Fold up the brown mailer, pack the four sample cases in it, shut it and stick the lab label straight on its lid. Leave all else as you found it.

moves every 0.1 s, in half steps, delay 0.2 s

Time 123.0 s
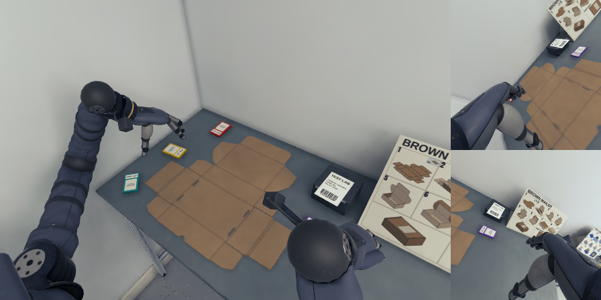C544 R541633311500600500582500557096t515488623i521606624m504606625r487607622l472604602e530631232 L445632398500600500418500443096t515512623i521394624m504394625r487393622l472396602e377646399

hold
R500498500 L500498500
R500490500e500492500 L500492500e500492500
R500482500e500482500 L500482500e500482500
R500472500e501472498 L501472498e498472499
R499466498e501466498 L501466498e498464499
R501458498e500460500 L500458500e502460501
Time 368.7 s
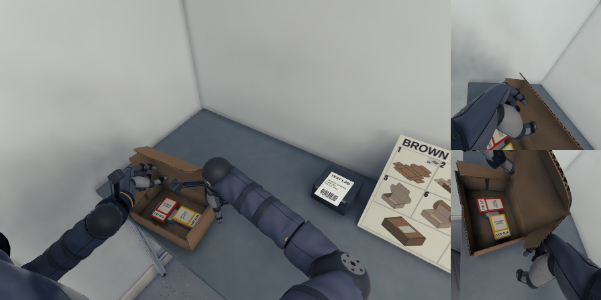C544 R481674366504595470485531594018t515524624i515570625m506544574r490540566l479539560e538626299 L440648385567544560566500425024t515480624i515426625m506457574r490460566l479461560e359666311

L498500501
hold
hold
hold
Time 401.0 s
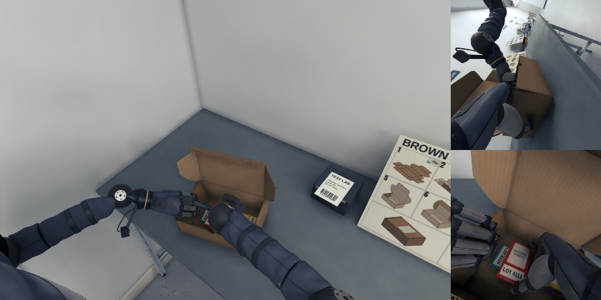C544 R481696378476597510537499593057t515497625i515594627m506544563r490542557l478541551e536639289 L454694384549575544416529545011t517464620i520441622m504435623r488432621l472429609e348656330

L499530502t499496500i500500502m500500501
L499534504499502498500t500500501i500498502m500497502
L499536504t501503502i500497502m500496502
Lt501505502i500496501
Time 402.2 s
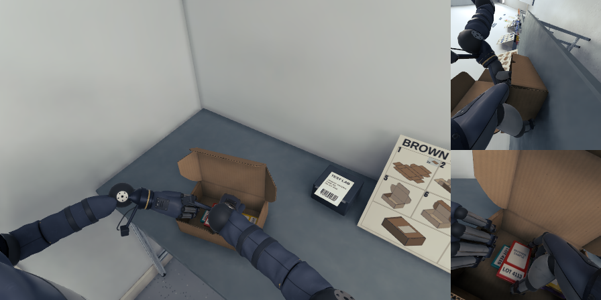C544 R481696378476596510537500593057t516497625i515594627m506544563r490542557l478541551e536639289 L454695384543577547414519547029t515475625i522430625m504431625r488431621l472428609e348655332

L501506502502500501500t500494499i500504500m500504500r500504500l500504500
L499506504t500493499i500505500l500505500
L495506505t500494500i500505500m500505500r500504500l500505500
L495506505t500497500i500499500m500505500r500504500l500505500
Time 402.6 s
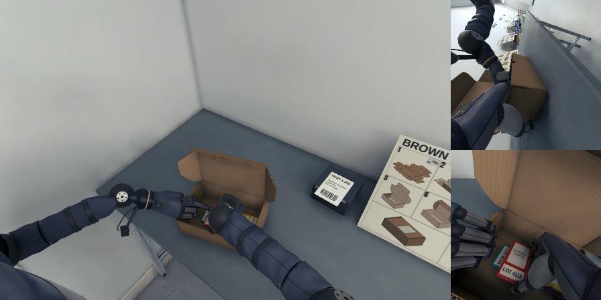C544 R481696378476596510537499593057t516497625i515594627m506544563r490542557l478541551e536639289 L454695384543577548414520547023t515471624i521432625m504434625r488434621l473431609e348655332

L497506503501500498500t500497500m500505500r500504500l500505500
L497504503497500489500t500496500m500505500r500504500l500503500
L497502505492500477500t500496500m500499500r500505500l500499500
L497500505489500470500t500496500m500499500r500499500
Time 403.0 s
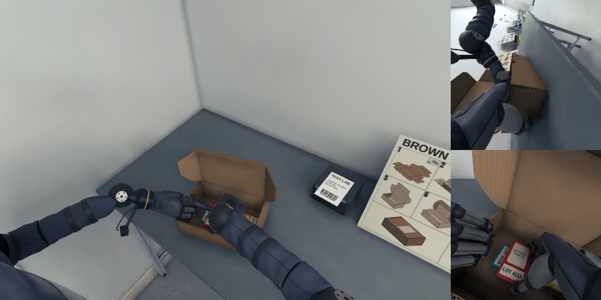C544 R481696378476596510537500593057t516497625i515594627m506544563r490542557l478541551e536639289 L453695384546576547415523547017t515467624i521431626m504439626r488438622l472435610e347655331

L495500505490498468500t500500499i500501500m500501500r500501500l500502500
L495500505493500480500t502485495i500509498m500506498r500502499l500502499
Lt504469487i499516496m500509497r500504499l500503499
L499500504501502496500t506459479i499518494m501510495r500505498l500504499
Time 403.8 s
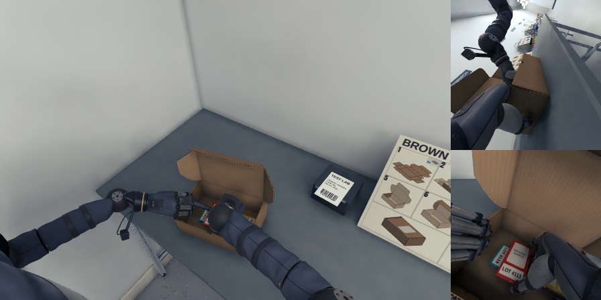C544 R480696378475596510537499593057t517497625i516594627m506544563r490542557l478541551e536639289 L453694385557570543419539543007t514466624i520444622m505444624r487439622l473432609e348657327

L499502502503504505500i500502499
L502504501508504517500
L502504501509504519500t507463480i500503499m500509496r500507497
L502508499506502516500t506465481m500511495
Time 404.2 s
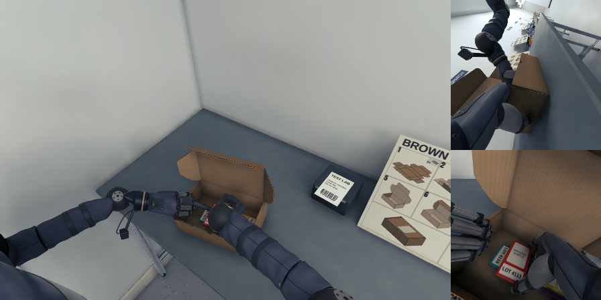C544 R480696378476596510537499593058t517497625i516594627m506545563r490543556l478542551e536639289 L453695385551573545416531545006t515463624i520443623m505442624r488439622l473433609e346655330

L504514499502500507500t506465481i500505499m500514495l499504500
L502522499499500498500
L502532499498498493500t505465481m500514494l500503500
L502538499496498493500i500511495m500511495r501504499l501503500
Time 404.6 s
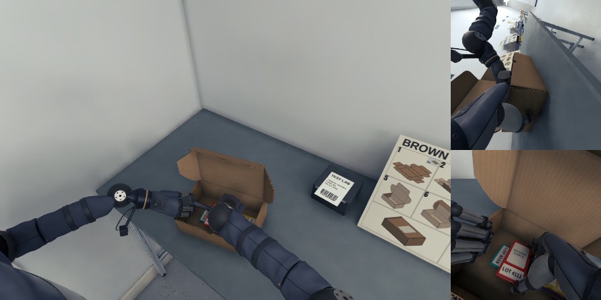C544 R480696378476596510537499593058t517497625i516595627m506545563r490543556l478542551e536639289 L453695385547575547415524547005t515462623i520442623m504442625r487439621l472435609e346653333

Rt498543497 L502542499t505465481e507510489
L502542501
L502542501
L502540501
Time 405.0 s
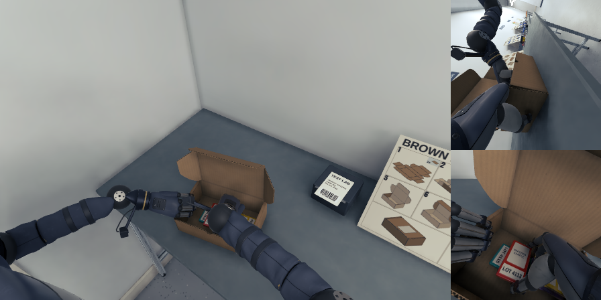C544 R480696377476596510537499593057t516498625i516595627m506545563r490543556l478542551e536639289 L453695385549575545415528545004t513462623i521443623m503442625r488439621l472434610e346653333

L502528501505502503500
L502516501506502508500
L502514501
hold
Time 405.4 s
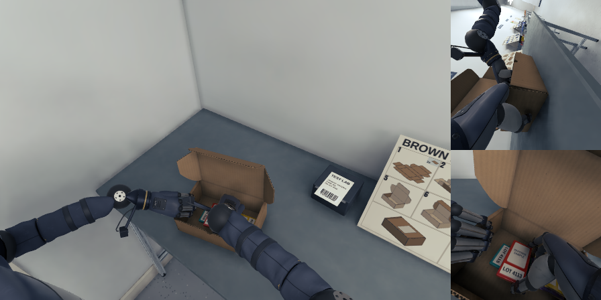C544 R480696377475596510537500593057t515498625i516595627m506545563r490543556l478542551e536639289 L453695385546576546415524546004t513461623i521443623m503441625r488439622l472435610e346652334

hold
R502506499498504499500t500532500i501471501 L504510501t504473488i499508497m501509497r500503499
R501500496498508499500t500511501i500490501 L504504501t501490497i500503499m501503499r500501500l500501500
R501494498t500499500i499500500 L502500501t500501500i500499500m500499500r500499500l500499500
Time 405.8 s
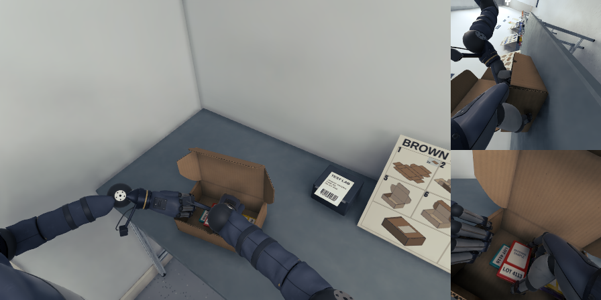C544 R480696377476596510538500593057t515498625i516595627m506545563r490543556l478542551e536639289 L453695385546576546415524547004t514461623i521443623m503442625r488439621l472435610e346652334

R499488498i500499500 L502494499t500502500i500498500m500498500r500498500l500497500
R499474498 L498476491t500503500i500497500m499497500r500496500l500496500
R499460496 L494454482t500503499i500496500m500496499r500495500l500495500
R498450491t500503501e515480504 L488444474t500515500i500485502m500488500r500490500l500490500
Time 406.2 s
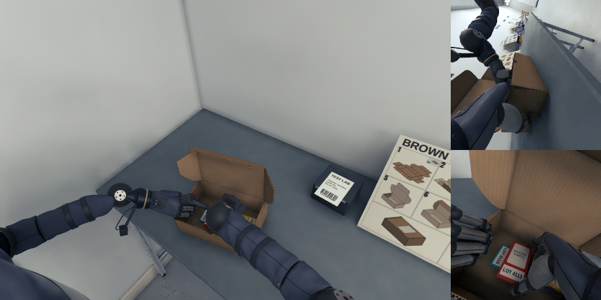C544 R480693377476597510540500592061t515495625i515597626m506545563r490543556l478542551e536639289 L453693384546576546415524547010t514465624i521440623m503439625r488436622l472432610e344652334

R495448486t501503501e517478505 L487442472t501516500i500484502m501487500r500490500
R494446482t501504501i500498501 L487440470t501512501i500489502
R497450481t501500500i500499500m500499502r500499502l500499501 L487442470i500498500
R499468487t500497499i500502499m500499506r500498504l500499503 L491464479
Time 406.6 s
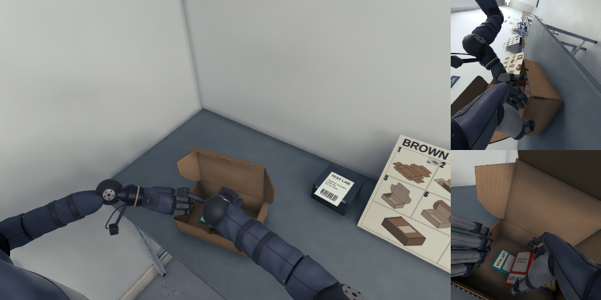C544 R480682374476597510540500592058t515498626i516595627m506545563r490543556l478542551e539635289 L450680378546575547415523546040t515480624i521424625m504426625r488425622l472423610e338648333

Ri500503499m500498507r500499503l501498506 L496488491i500501500
Rt499497499i499507498m500499507r500499506l501499503
Rm500500505l500500502
Rt500499500r500499505l500500502
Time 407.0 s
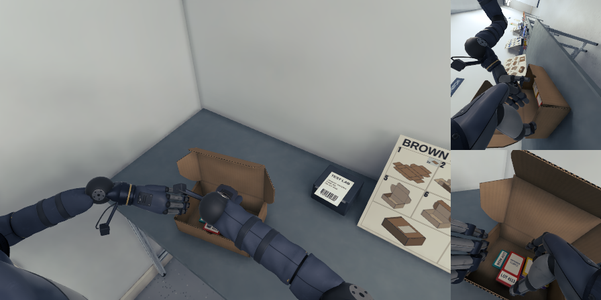C544 R480678372476597510540500592059t515495625i516594627m506543570r490541560l478540555e541634289 L449676376546575547415523546041t515481624i521425625m504425625r488425622l472422610e336646333

Rm500500502r500500502
R505492489503504503500t500509500i500498499r500500502l501499504 L501494498498496493500t500499500i500501500m500501500r500501500l500501499
R519478476508514508500t500512500i500494499m500500501 L503482497495490480500
R530470466513520512500 L505472491492486469500
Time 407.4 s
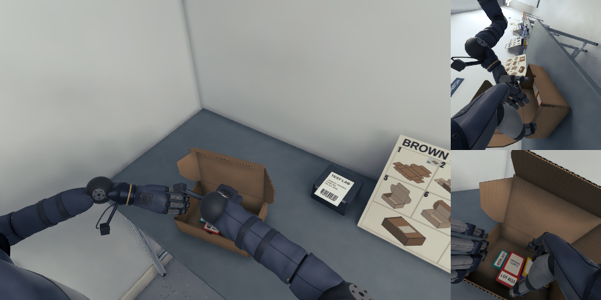C544 R480677372475596511541500591058t515496625i515595627m506543574r490540565l478540558e541634288 L449675376547575547415525545041t515481624i521425625m504425625r488425622l472423609e335646332

R531466461515522512500t500510500 L507468487491486464500
R533468461515522512500t500510500i500494499 L509470488488486466500
R536472466513522514500t500510500i500490500e527498445 L508470492486486467500
R539476469513520514500t500509500i500489500e525494445 L508468494484486467500
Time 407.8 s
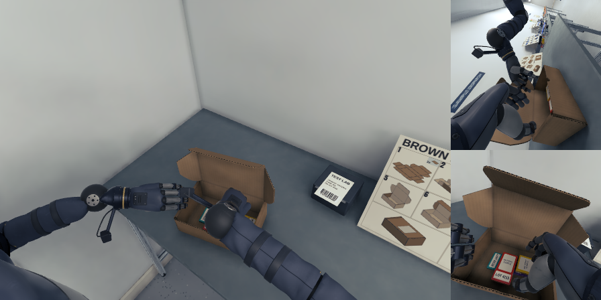C544 R486670365470592525555495583041t515510625i515588626m506544574r490540566l479539560e546635277 L451669374559566547419548534039t515480624i521426625m504426625r488425622l472424609e333648325

R541478470515520514500t500502500i500490500e522496442 L508468494482488468500
R543482470515522512500t500501500i500495500e518498441 L506466493482488468500
R546484473513522512500t500502500i500497500 L506466493479488470500
R550486476513520512500t500504499i500495499l500500499 L505466497479488470500
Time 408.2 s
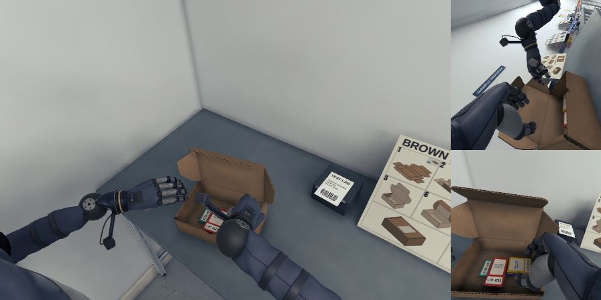C544 R495665359466585540568493573028t515517625i515575626m506544574r490540566l479539560e551634264 L453661372569556545431570519039t515480624i521426625m504426625r488425622l472424609e336653315

R551490478515520514500t501513497i502485497m500500497r500500498l500500498 L503464503477490471500
R551490480515522514500t500501500i500500499m500500501r500499500l500499500 L501464504474490472500
R550488482515522512500i499505501m500500501r500500501l500500501 L498464506474490474500
R549486488513522512500e509486459 L496464507474490474500
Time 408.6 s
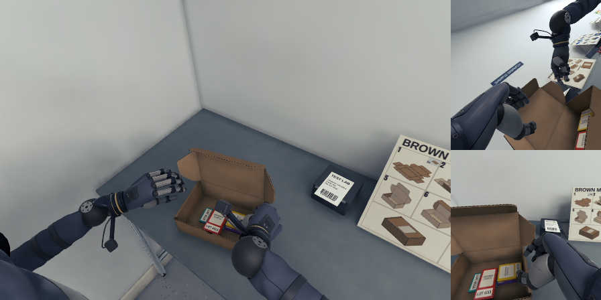C544 R506662355465577554579493561015t516525623i516566624m506543573r490540565l479539559e554633252 L454653372577548542447585501039t515480624i521426625m504426625r488425622l472424609e342658306

R547484494513522514500e508486469 L495464511472490474500
R547482502515522514500 L494466515471490476500
R547482510515522512500 L491468518471490478500
R547480517513522512500 L489470520468490479500
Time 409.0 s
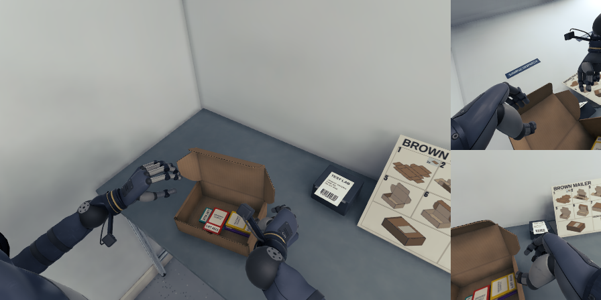C544 R516658353468567567588496547024t515520625i515574626m506543574r490540566l478539560e555630244 L453645374582542538464591479039t515480624i521426625m504426625r488425622l472424609e344660302

R546480521513522512500 L488472522468488481500
R535484517512516509500 L486474523467488483500
R516492508 L483478526467488483500
R504498501501502502500 L483482526467488485500
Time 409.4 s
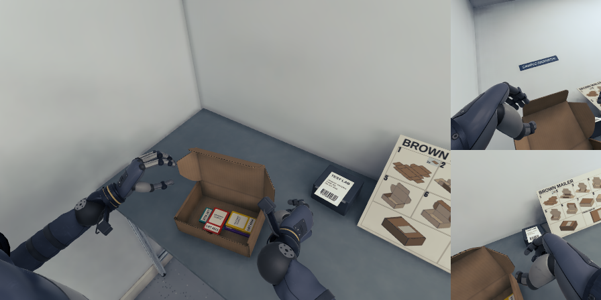C544 R525654358473558577594500533024t515520625i515574626m506543574r490540566l478539560e555631243 L450639379585539535479587455039t515480624i521426625m504426625r488425622l472424609e339657308

L482486528466488487500
L482490528466486487500e472470542
L480498528466486489500e478474536
L480504528467486491500e484478529
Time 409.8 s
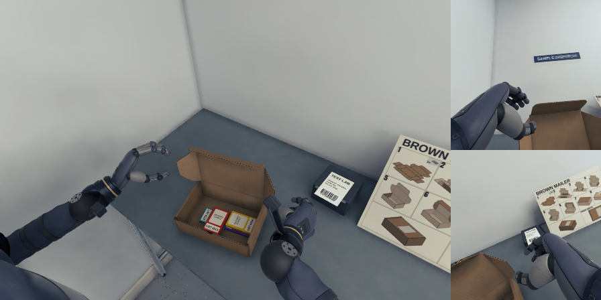C544 R526653358473557578595501532024t515520625i515574626m506543574r490540566l478539560e555631243 L446636385586538533493574433039t515480624i521426625m504426625r488425622l472424609e334651317

L483510526467484491500e490484522
L486514523467482491500e497488520
L486520521465482493500e500494516
L487524517466482495500
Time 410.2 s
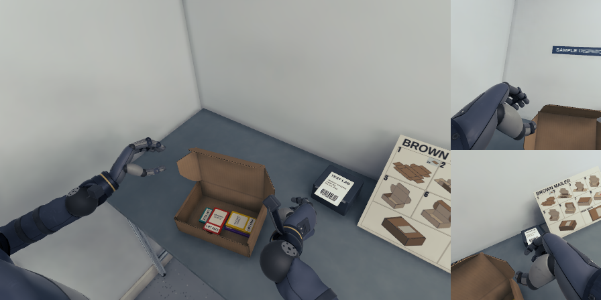C544 R526653358473557578595500532024t515520625i515574626m506543574r490540566l478539560e555631243 L443638390585540534507555417039t515480624i521426625m504426625r488425622l472424609e331647322

L490526514466482495500
L493528511466482497500
L496530507468480498500
L498528506469478498500
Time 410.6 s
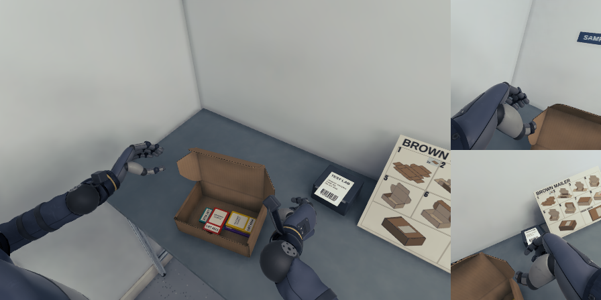C544 R526654358473557577595500532024t515520625i515574626m506543574r490540566l478539560e555631243 L440644394582546534520532407039t515480624i521426625m504426625r488425622l472424609e333648324

L499528504467478500500
L499528502467478501500e536522514
L500528500468478502500e540524513
L500520500477482502500e535520507
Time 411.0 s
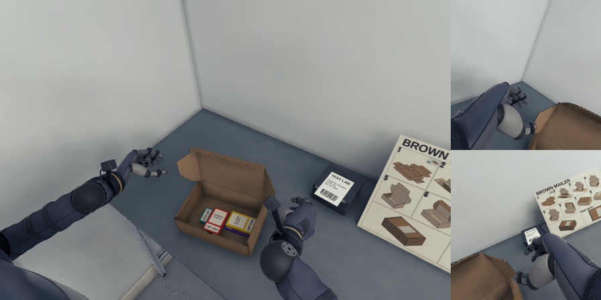C544 R526654358473557577595500532024t515520625i515574626m506543574r490540566l478539560e555631243 L440650395577553535535509407039t515480624i521426625m504426625r488425622l472424609e340653325

L500510500
hold
L500500500500500500500
hold
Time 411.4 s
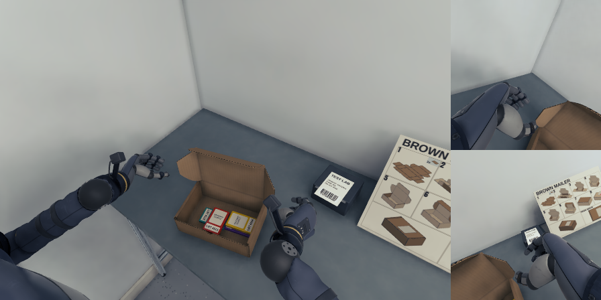C544 R526654358473557578595500532024t515520625i515574626m506543574r490540566l478539560e555631243 L440653395574557535543500410039t515480624i521426625m504426625r488425622l472424609e345655326

Lt500501500i500499500m500501500
L500500500t500508501i499491502m500509496r500505498l500501500
Lt500519501i497480501m501522480r501520487l503514497
Lt500526499i495474498m502528461r502531468l506530484
Lt501523497i496479496m502519457r502526454l506535462
